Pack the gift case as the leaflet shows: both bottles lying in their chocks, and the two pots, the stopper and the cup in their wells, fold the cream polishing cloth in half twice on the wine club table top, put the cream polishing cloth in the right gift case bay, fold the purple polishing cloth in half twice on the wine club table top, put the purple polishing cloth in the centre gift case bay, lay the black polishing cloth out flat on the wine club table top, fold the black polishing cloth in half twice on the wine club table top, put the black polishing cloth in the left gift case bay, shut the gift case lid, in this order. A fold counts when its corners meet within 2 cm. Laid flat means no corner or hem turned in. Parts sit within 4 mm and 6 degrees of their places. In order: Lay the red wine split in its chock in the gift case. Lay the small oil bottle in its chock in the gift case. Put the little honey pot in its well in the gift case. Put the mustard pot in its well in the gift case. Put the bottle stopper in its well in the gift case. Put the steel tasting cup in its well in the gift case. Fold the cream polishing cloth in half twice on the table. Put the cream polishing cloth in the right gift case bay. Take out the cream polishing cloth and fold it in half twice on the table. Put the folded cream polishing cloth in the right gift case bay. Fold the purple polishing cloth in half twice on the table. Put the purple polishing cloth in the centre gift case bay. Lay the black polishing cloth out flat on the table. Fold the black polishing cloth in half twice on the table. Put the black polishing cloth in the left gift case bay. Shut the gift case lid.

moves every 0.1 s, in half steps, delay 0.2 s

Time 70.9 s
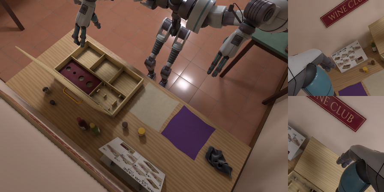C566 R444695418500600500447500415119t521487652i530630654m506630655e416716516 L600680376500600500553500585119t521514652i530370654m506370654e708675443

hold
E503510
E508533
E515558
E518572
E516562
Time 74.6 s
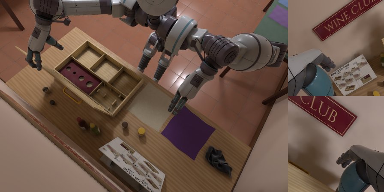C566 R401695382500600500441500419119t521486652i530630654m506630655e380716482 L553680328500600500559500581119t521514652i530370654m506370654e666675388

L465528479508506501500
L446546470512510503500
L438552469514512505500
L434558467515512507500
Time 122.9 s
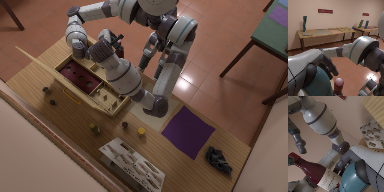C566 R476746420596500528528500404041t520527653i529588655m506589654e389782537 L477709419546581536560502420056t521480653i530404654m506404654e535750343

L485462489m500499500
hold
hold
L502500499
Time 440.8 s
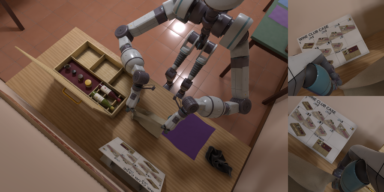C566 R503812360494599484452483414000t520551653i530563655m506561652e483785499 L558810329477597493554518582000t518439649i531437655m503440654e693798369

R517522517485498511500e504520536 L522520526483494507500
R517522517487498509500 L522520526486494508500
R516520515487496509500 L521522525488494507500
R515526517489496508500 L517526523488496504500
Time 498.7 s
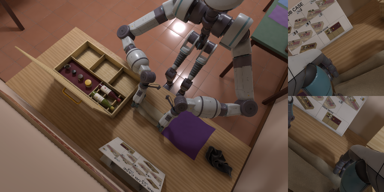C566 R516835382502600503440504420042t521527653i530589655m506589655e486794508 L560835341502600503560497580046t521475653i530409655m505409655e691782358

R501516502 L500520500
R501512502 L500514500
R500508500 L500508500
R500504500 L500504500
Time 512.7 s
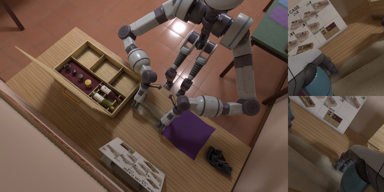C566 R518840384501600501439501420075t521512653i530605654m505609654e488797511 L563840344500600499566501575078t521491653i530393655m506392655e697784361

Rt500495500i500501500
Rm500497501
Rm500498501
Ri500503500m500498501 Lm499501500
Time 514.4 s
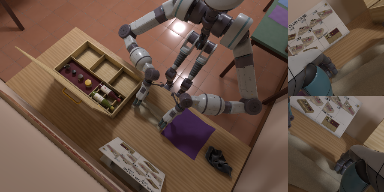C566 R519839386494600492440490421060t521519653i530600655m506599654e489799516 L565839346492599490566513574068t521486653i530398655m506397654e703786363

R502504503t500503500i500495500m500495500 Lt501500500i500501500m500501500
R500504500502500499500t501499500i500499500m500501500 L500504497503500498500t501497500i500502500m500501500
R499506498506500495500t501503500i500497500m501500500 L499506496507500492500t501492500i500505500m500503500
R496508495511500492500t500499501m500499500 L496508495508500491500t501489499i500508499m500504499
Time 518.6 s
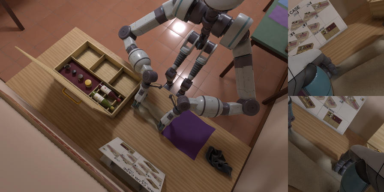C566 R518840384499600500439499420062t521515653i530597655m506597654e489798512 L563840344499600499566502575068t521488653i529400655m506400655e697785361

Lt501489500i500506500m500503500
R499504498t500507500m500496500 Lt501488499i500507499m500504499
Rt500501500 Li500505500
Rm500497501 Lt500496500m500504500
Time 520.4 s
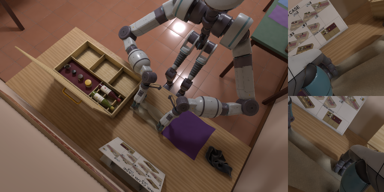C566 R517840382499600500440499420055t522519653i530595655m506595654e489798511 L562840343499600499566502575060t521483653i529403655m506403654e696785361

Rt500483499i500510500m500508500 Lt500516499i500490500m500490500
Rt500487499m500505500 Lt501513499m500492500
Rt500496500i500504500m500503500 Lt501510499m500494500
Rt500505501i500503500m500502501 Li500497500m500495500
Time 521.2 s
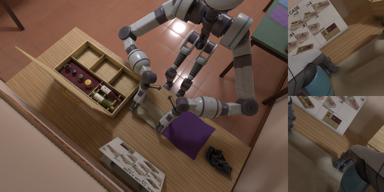C566 R516840382499600499440499420087t521502653i530610655m505609654e489798510 L561840342499600499566502575092t522501653i530391655m506386654e696785361

Rt500508500m500496500 Lt500499500i500500499m500501500
Rm500496500 Lt500493501i500504500m500503501
Ri500498500 Lt500488501i500507500m500504500
Rm500497500 Lt500488501i500507500m500505500
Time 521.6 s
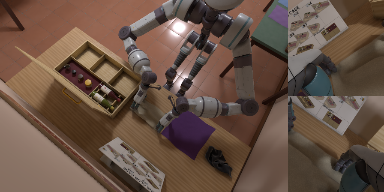C566 R516840382499600500440499420071t521511654i530600655m506604654e489798510 L561840342499600499566502575092t522499653i530389655m506385654e696785361

Ri500498500m500497500 Lt500493500i500504500m500503500
Li500502500m500503500
Rm500498500
Lt500499500m500503500
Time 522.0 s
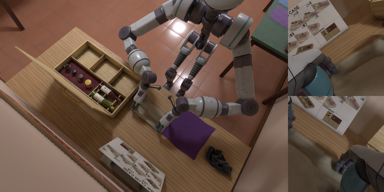C566 R516840382499600500440499420067t521513654i530599655m506601654e489798510 L561840342499600499566502575077t521491654i530397655m506390654e696785361

R499502498500500500500
R499502498502500499500m500499500
Lt500500499
hold
Ri500499500m500499500
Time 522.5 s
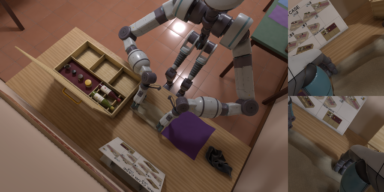C566 R516840382500600500440500420065t521513654i530598655m506599654e489798510 L561840342499600499566502575076t521491654i530397655m506392654e695785361

Lt500498500i500501500m500501500
R499504498i500501500 Lm500502500
R496504495t500499500i500504500m500503500
R495502494i500505500m500504500 Li500501500
R492502493i500505500m500505500
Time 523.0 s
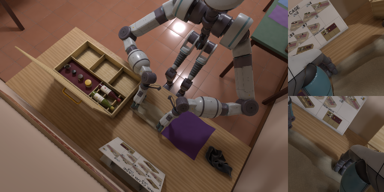C566 R516840382500600500440500420064t521513654i530597655m506598654e489798510 L561840342499600499566502575075t521491653i530398655m506393654e696785361

R494502492t500501500i500499500m501500500 Lm500501500
R494504492t500505500i500496500m500497500 Li500501500
Rt501510500i500493500m500495500
R498502497t501513499i500492500m500495500
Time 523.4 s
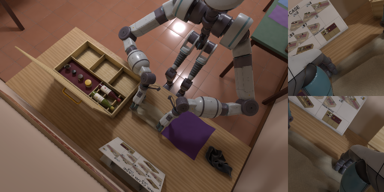C566 R515840380500600500439500420067t521513654i530600654m506601654e489798509 L561840342499600499566502575074t521491653i530399655m506394654e696785361

Rt501510499 Lt500498500m500501500
Ri500495499m500496499
Ri500497500m500496500
Rt499500500
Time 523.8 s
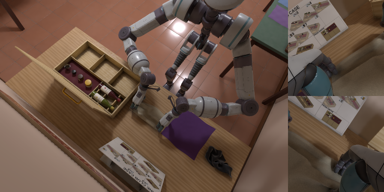C566 R514840380500600500439500420049t522525653i530592655m506595654e489798509 L561840342499600499566502575074t521491653i530399655m506394654e696785361

Rt499499500 Lm500501500
R502502499502500499500m500498500 Li500501500
Ri500498500
R500504500i500499500 Lm500501500
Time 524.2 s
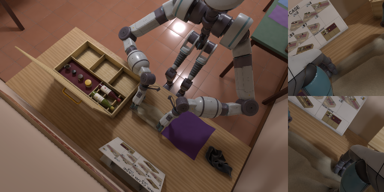C566 R515840380500600500439500420046t522525653i530591655m506592654e489798509 L561840342499600499566502575073t521490653i530399655m506395654e696785361

Ri500499500
Rm500499500
R501502502t500499500i500501500m500501500 Li500499500
R504502505500500500500t500497500i500503500m500503500 Li500497500
R504502502500506500500i500505500m500505500 Lt500502500i500492500m500497500
R504502499500512500500t500497500 Lt500499500i500496500m500500501
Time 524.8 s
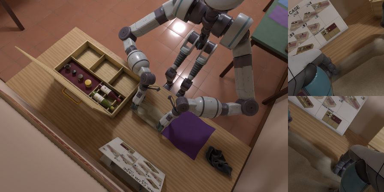C566 R515840380500600501440501420045t521524653i530590654m506590654e489798509 L561840342499600499566502575072t521490653i530400655m506395654e696785361

R505502496500516500500i500503500 Lt500503500i500495499m500496500
R504502495501516502500i500503500 L499502498t500501501i500499500m500498500
R504504495503516500500 Lt500505501i500495500m500494500
R504504495500516500500 Lt500509500i500493500m500491500
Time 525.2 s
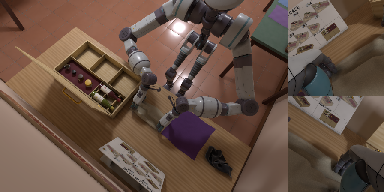C566 R516840380500600500434500425053t521521653i530594654m506595654e491800508 L561840342499600499566502575076t521490653i530394655m506394655e696785361

R503502498500516500500 Lt501510500m500494500
R503502498500514500500t500500501 Lt501508499
R502504496503510500500 Lt501506499
Ri500501501
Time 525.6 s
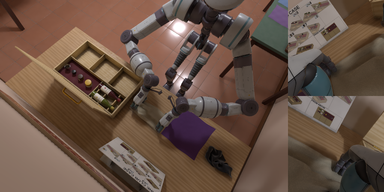C566 R516840379500600500426500433054t521521653i530595654m506595654e493802504 L561840342499600499566502575090t521497653i530388655m506386654e695785361

Li500497500m500501500
R498504501500500500500t501500500 L500502500t500504500
hold
Lt499503500i500496500
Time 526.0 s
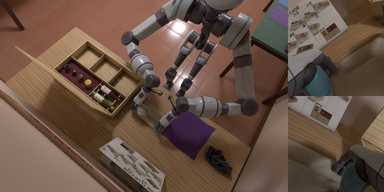C566 R517840379500600501423500436054t521521654i530595655m506595654e494803502 L561840342499600499566502575092t522499653i530388655m506386654e695785361

Ri500501500
hold
Lt499502500i500497500
R498502501500498500500i500499500m500499501
R498494501500492500500t500501500
R497488502500484497500m500501500 Lt500501499m500499500
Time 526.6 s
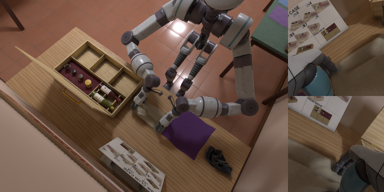C566 R517840379500600500423500436054t521521653i530596655m506595654e494803502 L561840342499600499566502575091t522498654i530388655m506386654e696785361

R494484502500478497500t500506499i500496499m500499499 Lm500498500
R492488503499474498500t500511499i500493499m500497499 Li500497499
R491494504500474500500t501513498i500492499m500495499 Lt500502500i500496499m500499500
R491498504500472500500t500497500i500501500m500498500 Lt499503500
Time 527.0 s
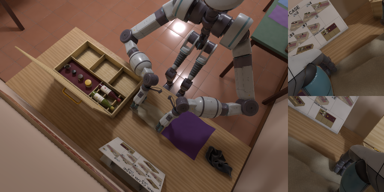C566 R516838380500600501431501427050t522524653i530593654m506595654e492801505 L561840342499600499566502575091t522497653i530387655m506385654e696785361

R492500503499472498500
R492500503499472498500t499492501i500504501e480478527 Lt499504500i500496499
R492500503499472498500e481476524
R492500503499472498500t500501500e482478523 Li500495499
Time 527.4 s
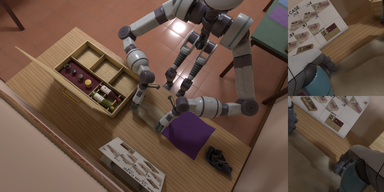C566 R515837380500600500447501415046t522525653i530591654m506592654e488797510 L561840342499600499566502575092t522497653i530387655m506385654e696785361

R494504505499472498500t500501500e484480522 Lt499505500
R492504506499474498500i500499499m500499500 Lt499505499
R492504503500476500500
R494504502500482500500i500499500 Lt499506499i500495500
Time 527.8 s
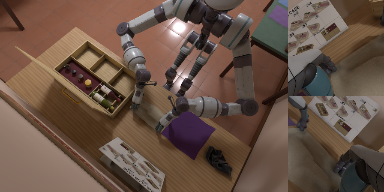C566 R513837381500600500465500406047t521525653i530592655m506592654e485793514 L561840342499600499566502575092t521497654i530386654m506385654e696785361

R497508500
R498508501
Lt500506499
Lt500507499
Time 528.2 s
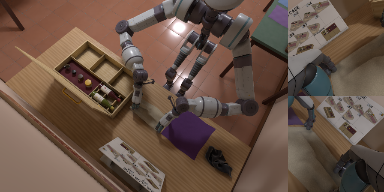C566 R512838382500600500475500403046t521525653i530591655m506591654e483790517 L561840342499600499566502575092t521498654i530386655m506385654e696785361

Li501495499
hold
R499500498500498500500 Lt499507498i501494499
Lt499508498
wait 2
R500502500i500501500m500501501
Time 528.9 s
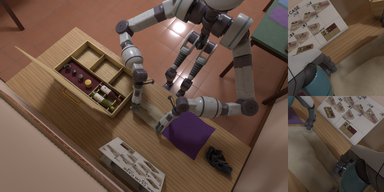C566 R512839382500600500476500403046t521525653i530591655m506591654e483791517 L561840342499600499566502575093t521498653i530385655m506385654e696785361

R500506500 Li500494499
R500510500t500499500 L500504500
R500510500 Lt499508499i500493499
R500508500497500500500
hold
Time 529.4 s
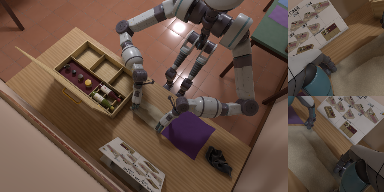C566 R512840382500600500476500403047t521525653i530592655m506592655e483791517 L561840342498600498566502575093t521499653i530385655m506385654e696786361

hold
R500506500 Lt500507499
R500504500 Lt500506499
hold
R500504500500502500500t500497501i500503500m499503500
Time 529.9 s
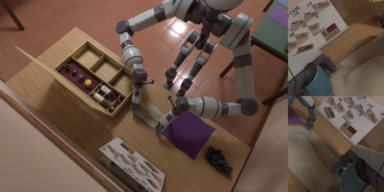C566 R512840382500600499476499403047t521524653i530592655m506592655e483791518 L561840342499600498566502575094t521499653i530385655m506385654e696786361

R502504499500504500500t500496501m499503499 Lt500505499i500493499
R500504497500506500500t501495501m499504499
R500504497500506500500t501493501i500503500m500504500 Lt500504500
R503504498500506500500t501495500i500502500m501502500 Lm501499500
R503504498500506500500t501492500i500504500m501503501 Lt500504500
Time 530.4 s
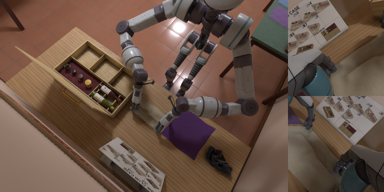C566 R512840381500600499473499404052t521522654i530594655m505595654e484792517 L561840342499600498566502575093t521498653i530385655m506385654e696786361

R503506498500506500500t501495500i500502500m500501501
R500504497500506500500t501493499i500505500m500504500
R502504499500506500500t501496500i500502500m500502500 L500502500
Rt501494500i500504500m500506500
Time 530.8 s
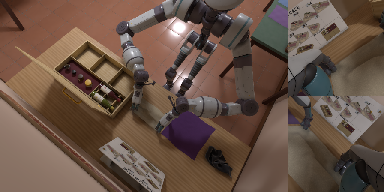C566 R512840381500600499469500405062t521516654i530598655m506598655e484793516 L561840342499600499566502575093t522498653i530385655m506385654e696786361

R502504499t501496500 L499504498m499500500
Rm500506500 Lt500506499i501494499
hold
Rt500500499
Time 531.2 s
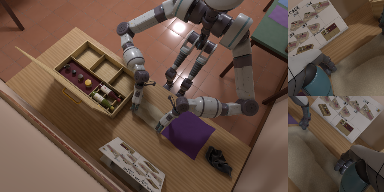C566 R513840381500600499467500406071t522511653i530602655m506602654e485793516 L561840342499600499566502575093t522497653i530384655m506384654e696786361

Rt500503500i500498500m500499500
R500506500t500509500i500495500m500496500 L500502500
Rt500515500i500491499m500494500
Rt500513500
R497506500t500508500m500495500
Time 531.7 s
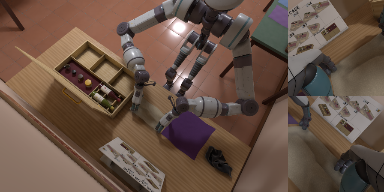C566 R513840381500600499467499406070t522511653i530600655m506603654e485794516 L561840342499600499566502575093t522497653i530384655m506384654e696786361

Ri500498500m500496500 Li500495499
Rt500501500m500496500
Rm500497500
hold
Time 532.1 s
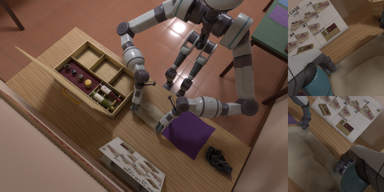C566 R513840381500600500467500406053t522522653i530593654m506597654e485793516 L561840342499600498566502575093t522497653i530384655m506384654e696786361

Rm500498500 Li500495500
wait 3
R499506498t500499500i500501500m500501500
R496506498498502501500t500496500i500505500m500505500 L499504498t499506500
R495506496t500497500m500504500
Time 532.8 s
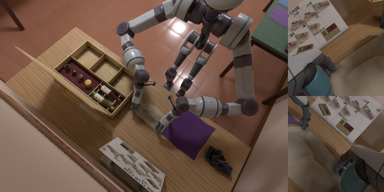C566 R513840381500600500467500406051t522521653i530592654m506593654e485793516 L561840342499600498566502575093t522497653i530385655m506384654e696786361

R494506495498502501500t499494500i500508500m500507500 Li500495498
R494506495498504501500t499497500i500503500m500502500
R492506496t498494500i500505500m500505500 Lt499507499i501495498
R493506498500504500500t498497500i500501500m500502500 L500504500
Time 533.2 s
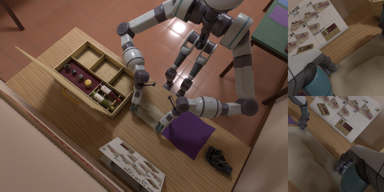C566 R512840380500600499465499406062t522517653i530599654m506599654e485794515 L561840342499600499566502575092t522497654i530385655m506384654e696786361

R492506496t498494500i500505500m500505500
R494506495498504501500t499497500i500502500m500502500 Lt499508498
R494506495t499494500i500505500m500506500 Li500495500
R495506496498504501500t499497501i500502501m500503501
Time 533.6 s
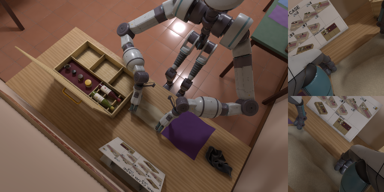C566 R511840379500600499463500407070t521512653i530603654m506603654e485794514 L561840342499600499566502575093t521498654i530385654m506385654e696786361

R495506496t499494501i500505501m500506501
R495506496t499491500i500507500m500508500
Rt499491499m500508500 Lt500506499
Rt500493499m500507500
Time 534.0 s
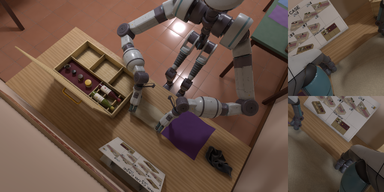C566 R510840378500600499461499408080t521507654i530607655m506607655e486794514 L561840342499600499566502575094t521498653i530385655m506385654e696786361

Ri500501500m500505500 Lt500505499m501500500
R498504501500502500500
Lt500504499
R499504498500500500500t501499500m499504500
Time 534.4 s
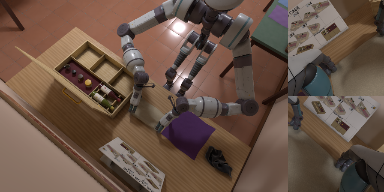C566 R510840378500600499461499408091t520501653i530612654m506612654e486795513 L561840342499600498566502575093t522498652i530385655m506385654e696786361

Rt501503500i500497500m499500500 Lt500503500
Rt501509501i500494500m500497500
Rt501513501i500492500m500495500 Lt500502500m499501501
Rm500495500
Rt500507500m500496500 Lm499500500
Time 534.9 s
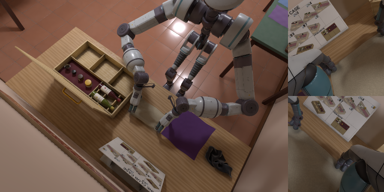C566 R510840378500600499460499408086t521504653i530608654m506612654e486795513 L561840342499600498566502575093t522497653i530385655m506385654e696786361

Rm500497500 Li500496500
Ri500499500m500497500
Rt500501500
Ri500499500m500498500 L499504498t499503500
hold
R498500501 L499500498
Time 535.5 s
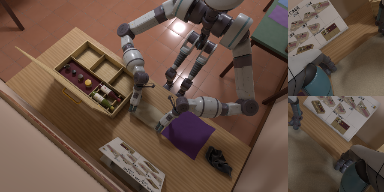C566 R510840378500600499460499408074t521510654i530603654m506605654e486794513 L561840342499600498566502575092t522497653i530384655m505384654e696786361

R498494501t500498500i500503500m500503500 L499494498t499504500i500497499m501501500
R498484501i500504500 L499484498t500501500i500500499m500502500
R497474500498496497500t500494500i500508500m500506500 L498474497503504500500t500496501i499500500m500501500
R494468499498494494500t500498500i500503500m500502500 L498470494505508504500t500485501i500507501m500503500
R493468500498492491500 L497468490508512504500t501473500i500515502m500507500
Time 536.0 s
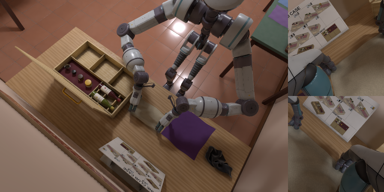C566 R509838378500600499460499408078t521509654i530606655m506608654e485794514 L561838342499600499566502575094t521499653i530383654m506386654e696785361

R493470500498490491500t500503500i500497500m500497500 L496470488509512506500t500500499i500503500m500503500
R490470500497490490500t501506500i500495500 L497468485509512506500t500506499i500501499m500504500
R492470499497490490500t501500500i500499500m500499500 L499470486509512506500t499509500i500498499m500505500
R492470499497490490500t500502500i500497500m500497500 L498468487508512507500t500501500i500502499
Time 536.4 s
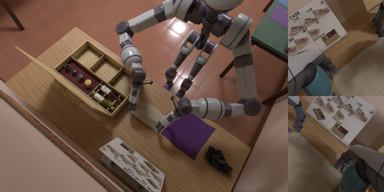C566 R508831378505600498466500406080t521508654i530608655m506608654e483791515 L560831340496600504572500569072t522484653i530391656m506390655e697782359

R492474499498490491500m500499500 L499472488508512507500t500497500i500505500m500505500
R493480500498494494500t500512500i500491500m500496500 L500480493505508504500i500505500
R496488501499496496500t500501500i500498500m500498500 L501490494504504502500t500497500i500502500e505486496
Rt500502500i500498500 Lt500491500i500505500m500503500
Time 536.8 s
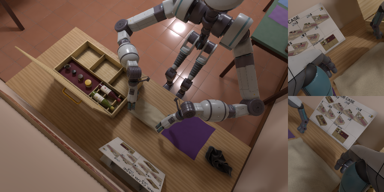C566 R507825378512599497473500404074t521511654i530604655m506606654e481788516 L560825338492599510578500563074t521488653i530393654m506396655e699778358

Rt500496499i500503500m500499500 L500498497t500500501i500501500m500501500
Lt500502500i500501500m500499500
Rt500499500 Lm500499500
Lm500499500
